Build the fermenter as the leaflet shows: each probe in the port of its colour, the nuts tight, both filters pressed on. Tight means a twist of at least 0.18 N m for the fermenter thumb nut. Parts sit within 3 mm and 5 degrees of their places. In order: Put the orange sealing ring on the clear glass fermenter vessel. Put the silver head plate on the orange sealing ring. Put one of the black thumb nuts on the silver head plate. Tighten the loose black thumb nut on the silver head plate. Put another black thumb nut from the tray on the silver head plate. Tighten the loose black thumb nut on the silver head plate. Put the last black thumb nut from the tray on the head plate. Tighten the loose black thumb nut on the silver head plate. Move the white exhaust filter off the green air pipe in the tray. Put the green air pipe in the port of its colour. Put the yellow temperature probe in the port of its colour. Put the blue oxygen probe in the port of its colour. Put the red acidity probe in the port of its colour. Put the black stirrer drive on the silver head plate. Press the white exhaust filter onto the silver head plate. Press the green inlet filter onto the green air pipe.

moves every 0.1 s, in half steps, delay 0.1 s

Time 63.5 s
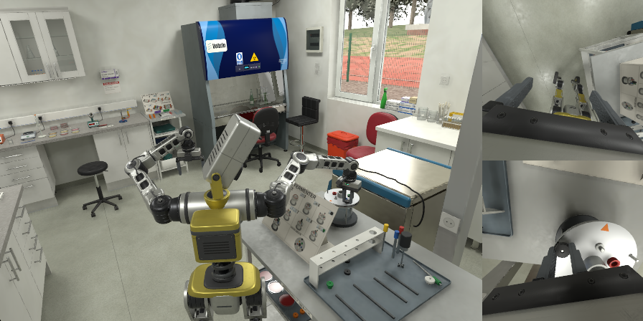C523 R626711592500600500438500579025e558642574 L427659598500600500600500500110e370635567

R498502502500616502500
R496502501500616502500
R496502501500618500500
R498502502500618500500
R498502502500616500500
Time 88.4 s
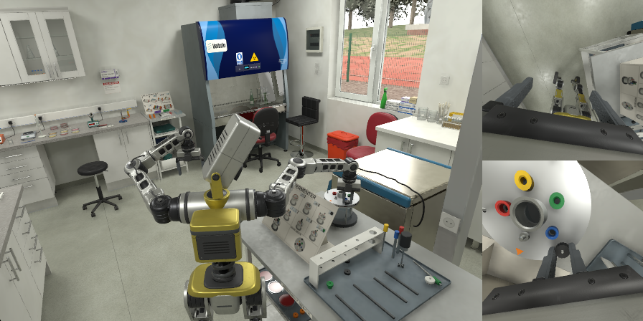C523 R626712592500600500585500448025e557650575 L427659598500600500600500500110e370635567

R500500502500546500500
hold
hold
R500500502502500498507
hold
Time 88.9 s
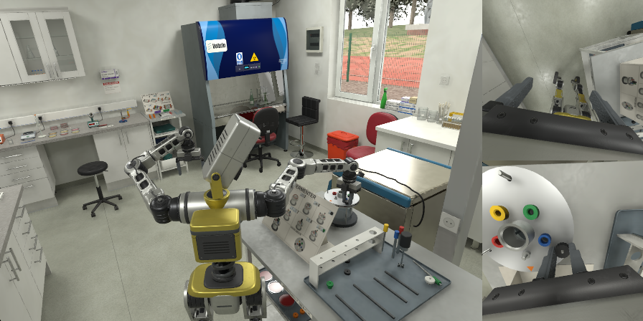C523 R626712592500600500565500424027e556650576 L427659598500600500600500500110e370635567

R500498500500492500500
R500492500498456500500
R502488500500416500500
R500490500500396500500e503480496
R500496498500392500500e503482496
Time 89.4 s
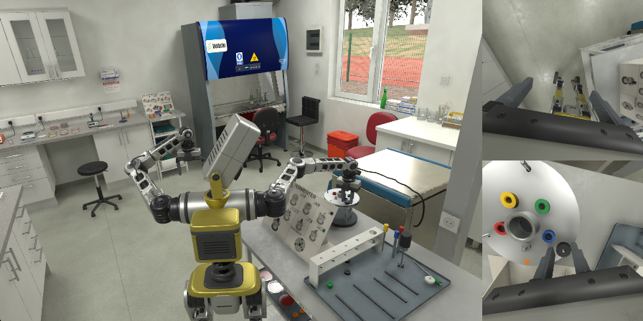C523 R626710593500600500590500456032e556648575 L427659598500600500600500500110e370635567

R500498500500392500500
R502500500500394500500
R502500500500394500500
R500500500500392500500
R500500500500392500500
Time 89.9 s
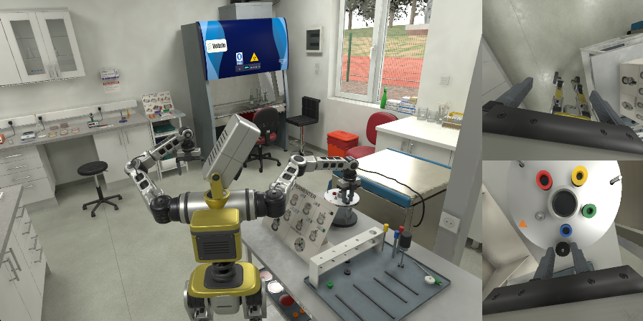C523 R626710593500600500587500550032e557645575 L427659598500600500600500500110e370635567

R500500498500394498500
R500500500500394498500
R500500500500392500500
R500500500500392500500
R500502500500392500500
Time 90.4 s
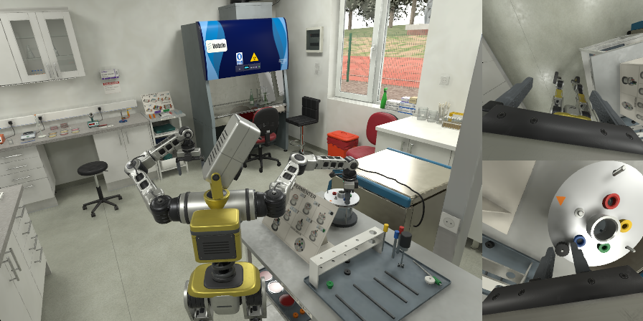C523 R626710592500600500506500600032e558643574 L427659598500600500600500500110e370635567

R500508502500392500500
R500512502500400500500
R498510500500436500500
R496510499498476502491
hold
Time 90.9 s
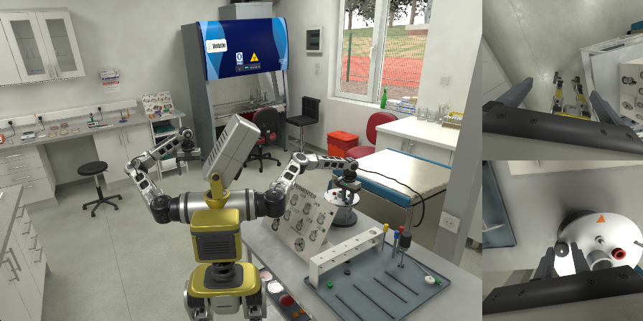C523 R626712592500600500435500576031e558643573 L427659598500600500600500500110e370635567

hold
hold
R498500502502508500497
R498500502502550500500
R498500502500594500500
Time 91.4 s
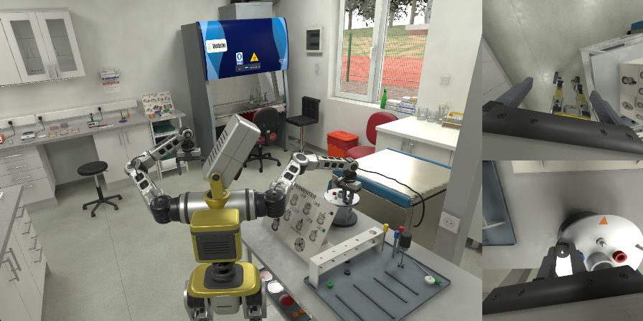C523 R626712592500600500439500579025e558643574 L427659598500600500600500500110e370635567

R498500502500616500500
R498500502500620500500
R498500502500622500500
R498500502500622500500
R498500502500622500500
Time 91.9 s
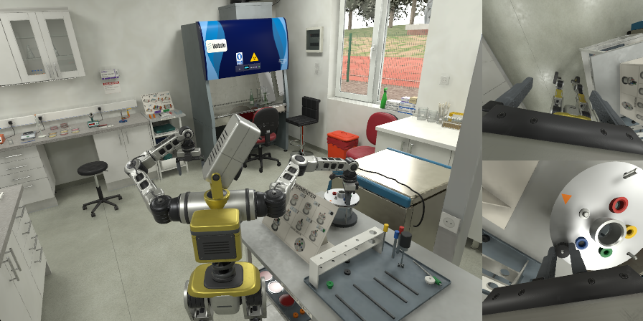C523 R626712592500600500538500592025e557646575 L427659598500600500600500500110e370635567

R498500502500622500500
R498500502500622500500
R497500504502614500500
R499500504500572500500
R500500502500528500490
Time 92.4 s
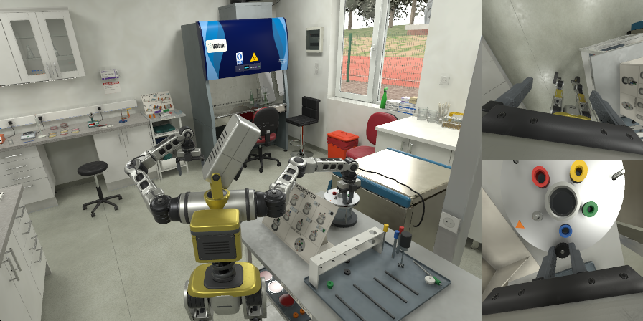C523 R626712592500600500599500514025e557649575 L427659598500600500600500500110e370635567

hold
hold
hold
R500500500500504500500
R500500500500522500500
R500500500500540500500
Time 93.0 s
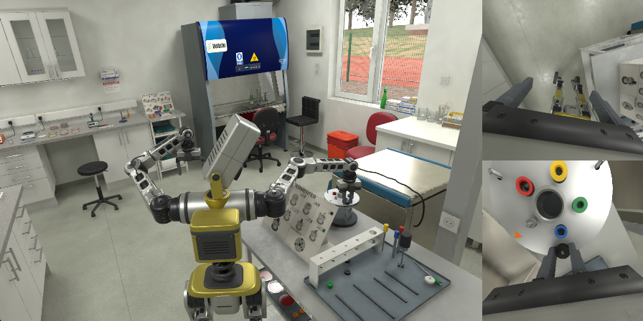C523 R626712593500600500600500506025e557649575 L427659598500600500600500500110e370635567

R500500500500548500500
R498500500500546500500
R498500502500536500500
R498500502500524500500
R498500502500514500500
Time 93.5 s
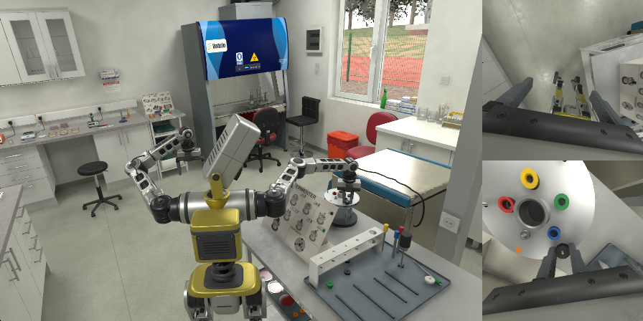C523 R626712593500600500596500471025e557649575 L427659598500600500600500500110e370635567

hold
hold
R498500500500520500500
R498500500500538500500
R498500500500544500500
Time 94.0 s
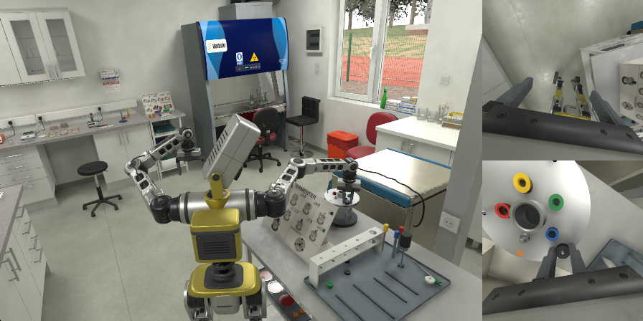C523 R626712592500600500591500459025e557650575 L427659598500600500600500500110e370635567

R498500500500540500500
R498500500500532500500
R498500502500522500500
hold
hold
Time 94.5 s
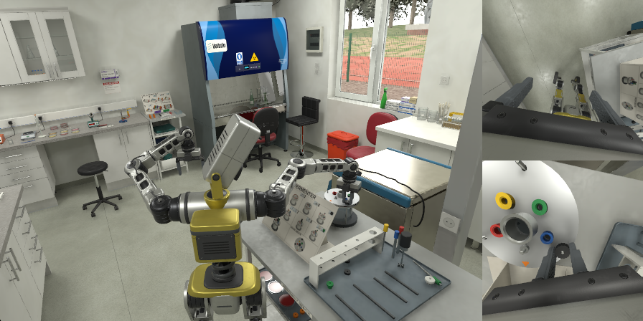C523 R626712592500600500577500436026e556650575 L427659598500600500600500500110e370635567

hold
R500500502502502500515
R500500502502502500506
R500500500500502500500
hold
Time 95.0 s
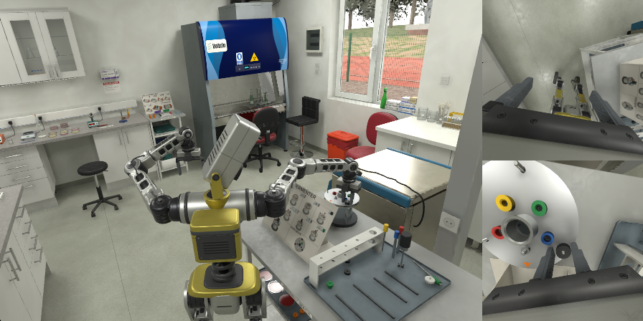C523 R626712593500600500576500435032e556650575 L427659598500600500600500500110e370635567

hold
hold
R500500500500500500468
hold
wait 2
R500500500500508500500
